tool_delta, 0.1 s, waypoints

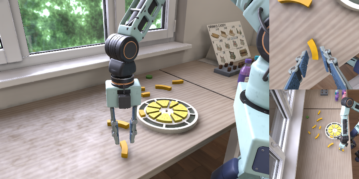R -33 407 531, 0 100 0, 99 0 14, 34. Base. Camera 466, 0 42 91, 100 0 0

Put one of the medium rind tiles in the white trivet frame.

R498500514500500500500 B500500500
